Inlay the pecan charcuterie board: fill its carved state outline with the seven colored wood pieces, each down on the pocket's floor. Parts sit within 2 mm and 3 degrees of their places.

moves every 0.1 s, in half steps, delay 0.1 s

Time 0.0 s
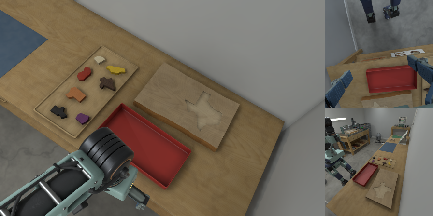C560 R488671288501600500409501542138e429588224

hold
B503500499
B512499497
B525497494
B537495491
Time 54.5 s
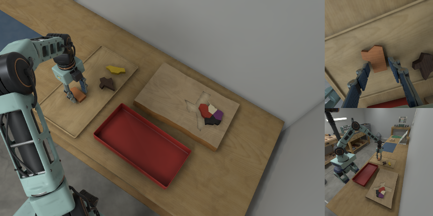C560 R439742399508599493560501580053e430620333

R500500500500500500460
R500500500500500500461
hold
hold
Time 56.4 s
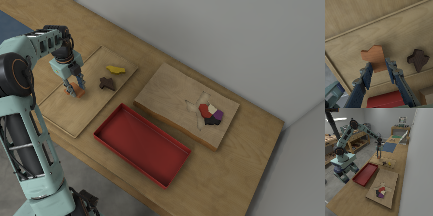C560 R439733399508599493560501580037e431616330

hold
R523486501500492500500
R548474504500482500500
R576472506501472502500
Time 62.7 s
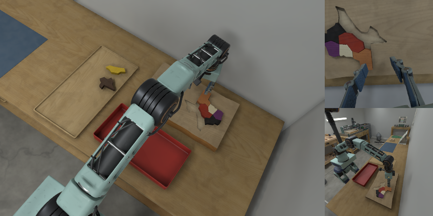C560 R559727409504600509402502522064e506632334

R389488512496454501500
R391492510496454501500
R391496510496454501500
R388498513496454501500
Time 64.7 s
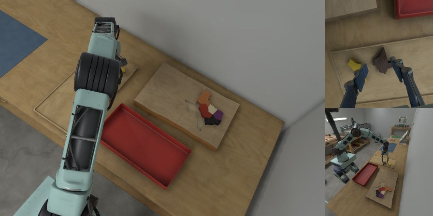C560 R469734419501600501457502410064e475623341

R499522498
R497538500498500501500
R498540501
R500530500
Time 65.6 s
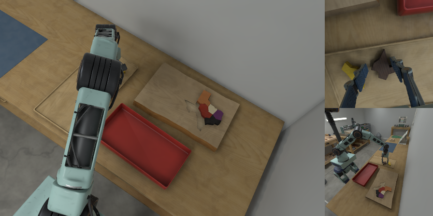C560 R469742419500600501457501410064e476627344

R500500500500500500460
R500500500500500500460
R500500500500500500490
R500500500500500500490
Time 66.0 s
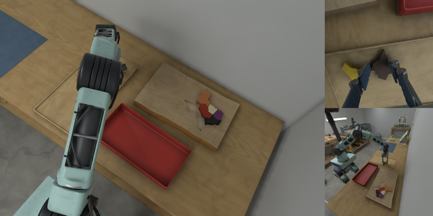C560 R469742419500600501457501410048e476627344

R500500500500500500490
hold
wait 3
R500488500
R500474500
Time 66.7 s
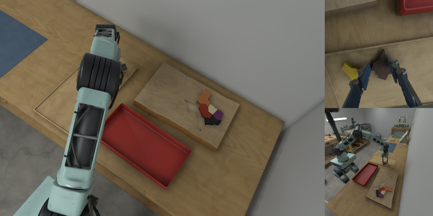C560 R469741419500600501457501410047e476627343

R499460498
R500456500
R500470500
hold
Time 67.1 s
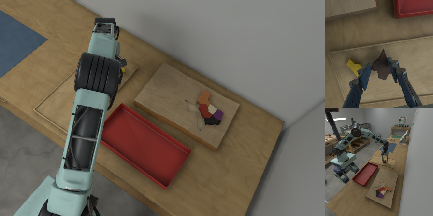C560 R469733419500600501457501410047e475623341

R500500500
hold
R502498499500502500500
R512490496500514500500
R525480494500532500500
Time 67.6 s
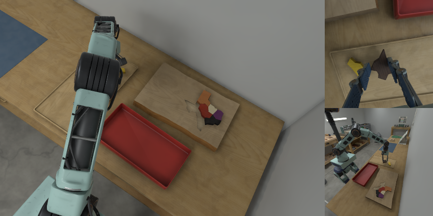C560 R469733419500600501455501411047e476623340

R541474488500548500500
R554476483500560500500
R563480481500564500500
R566484481500564500500
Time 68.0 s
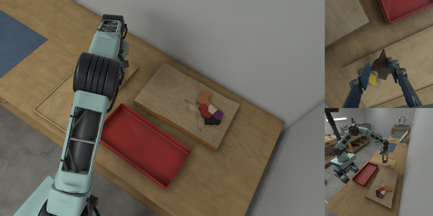C560 R480728416501600501424501435047e477618336

R567488480497566500500
R566490479499566498500e503492490
R567492480500566500500e503492490
R565494480500564500500
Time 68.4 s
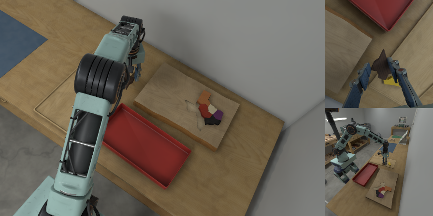C560 R494725411501600500402501480047e479616334

R567496480500564500500
R566498481500564500500
R569498479500566500500
R566498479499564498500
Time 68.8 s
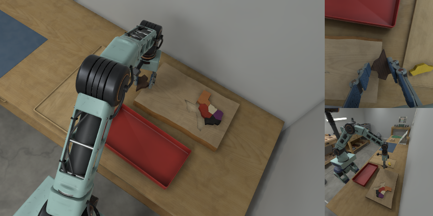C560 R510724407500600500405500530047e482616333

R568500477499564498500
R566502479500564500500
R566502479502566499500
R566502481500564497500
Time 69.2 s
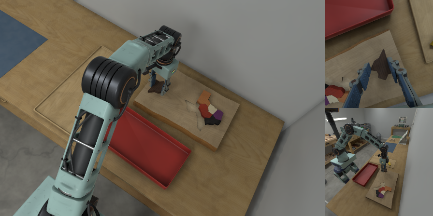C560 R525725402500600499431501572047e485617333

R566502481499564498500
R567506480500566500500
R566508479502564499500
R565508480502564499500
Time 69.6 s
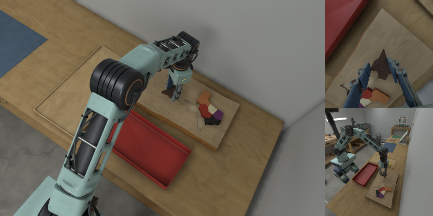C560 R539726397500600499474501597047e489621334

R561512482500564500500
R560516483500564500500
R549520486502558499500
R536520488502550499500
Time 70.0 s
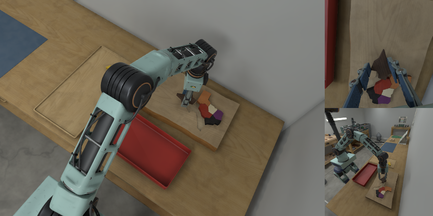C560 R553728393500600499523501597047e495626336

R524518492500538500500
R513516498500526500500
R506510498
R502502499499504498500
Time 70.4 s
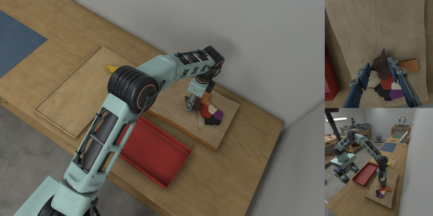C560 R557732392499600500548501588047e496629337

hold
hold
R497502500
R494502499501498502500
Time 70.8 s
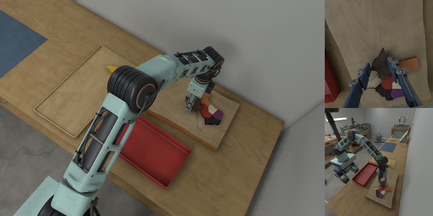C560 R557732391500600499548501588047e496629338

R496506501
R500512500500500500500
R503514500
R504510502
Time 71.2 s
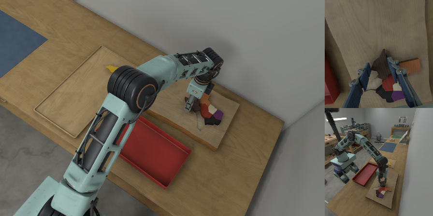C560 R557734391499600499548501588047e496630338

R504506502
hold
hold
hold
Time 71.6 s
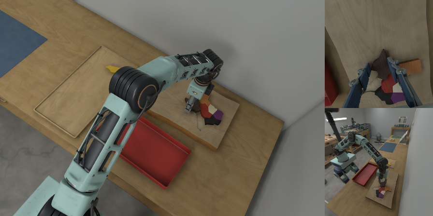C560 R557735392499600499548501588047e497631338

hold
R500500500500502500500
R502502499
R502506499
R500506500
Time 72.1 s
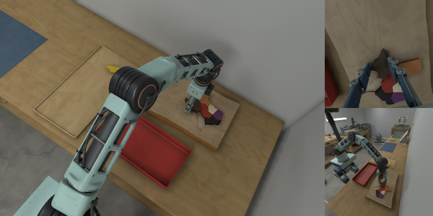C560 R557736391499600499549501587047e497631338

R498506501
R500506500
R500508500
hold
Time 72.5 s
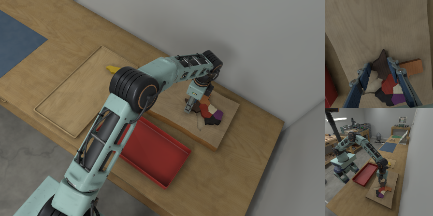C560 R557737392499600499549501587047e497632339

hold
R500502500500500500515
R500502500500500500508
hold
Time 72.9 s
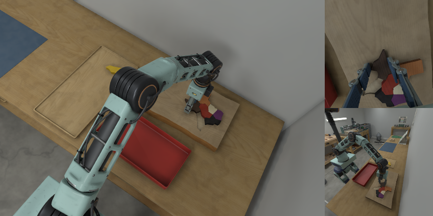C560 R557738392499600499549501587056e497632339

hold
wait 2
R500478500
R496458501500500500481
R469454515
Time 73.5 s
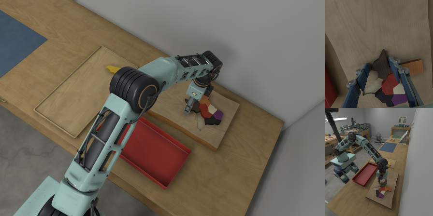C560 R557735392499600499549501587056e496630338

R439464532
R416472544
R410478546
R408484550
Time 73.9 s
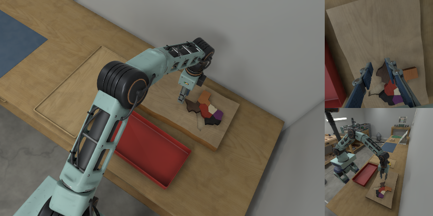C560 R543727399500600500549500587037e486625339

R403488554
R400492553
R402494549
R402498549
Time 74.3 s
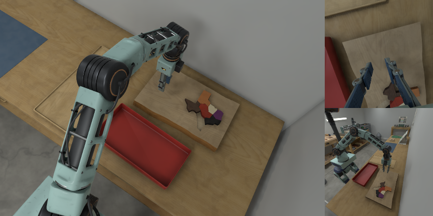C560 R522725410500600499549501587037e475625342

R405500550500498500500
R402502552
R402504549
R401508551
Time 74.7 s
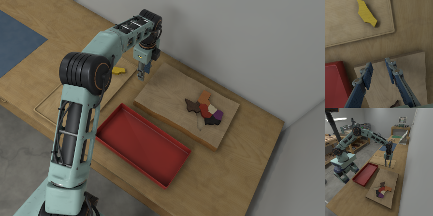C560 R500725422500600499548501588037e465628346

R405510550
R405514550
R408518547
R418522540
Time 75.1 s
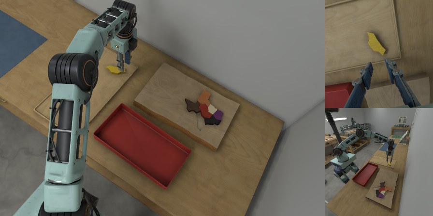C560 R479727433500600499548501588037e457637351

R436524532
R459526522
R475524513
R489514505
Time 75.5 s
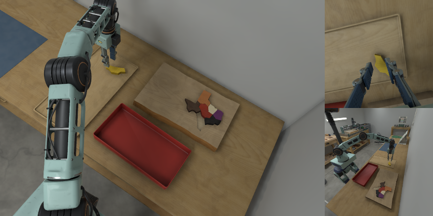C560 R467733439500600499548501588037e454645354

R497504502
hold
hold
R501522502
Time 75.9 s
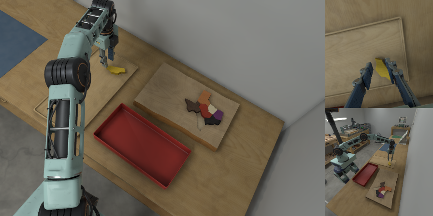C560 R466734439500600499548501588037e454646354

R501542502498500501500
R502544499
R502528499
R500514500
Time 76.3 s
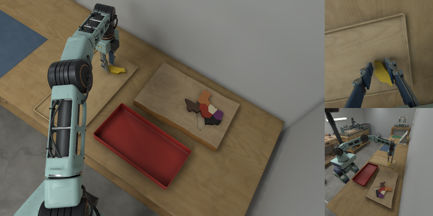C560 R466742439499600498548502588037e454650356

hold
hold
R500500500500500500464
hold
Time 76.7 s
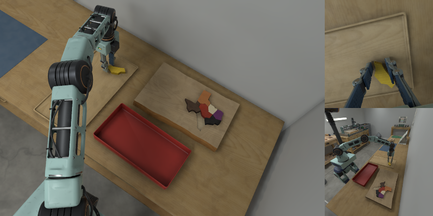C560 R466742440499600499548502588035e454650356

R500500500
hold
hold
hold
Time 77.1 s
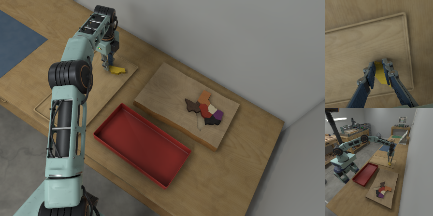C560 R466742440499600499548502588021e454650356

hold
hold
R500486500
R500472500
R499458498
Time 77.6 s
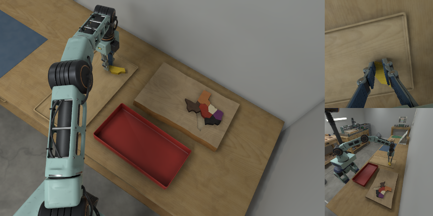C560 R466740440499600499548502588021e454649356

R499456498
R499472498500500500500
R500492500
hold
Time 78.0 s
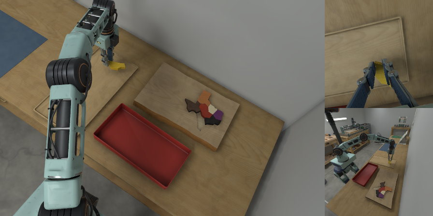C560 R466733439499600499548501588021e454646354

hold
R516488488500490500500
R535476474500480500500
R555470460501472502500e514442475
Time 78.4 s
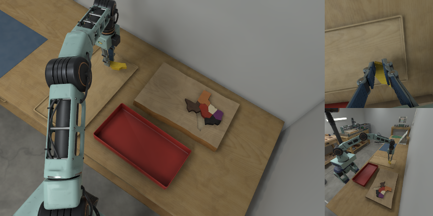C560 R470731437499600499541501591021e455641353

R571474448500466500500
R577480443499464498500
R583484441499462498500
R582488440497460500500
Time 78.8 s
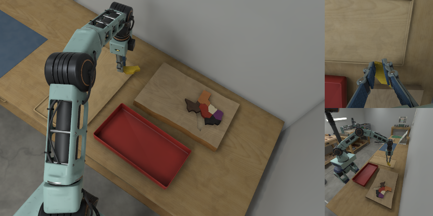C560 R486726425500600500515501599021e461628345

R584490438497460500500
R581492441498462501500
R579494442500462500500
R579496442500462500500
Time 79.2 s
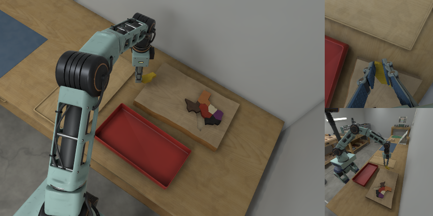C560 R504725412500600499485501599021e471619338

R581496441499462498500
R582496442499462498500
R580498444498462501500
R582500440498462501500
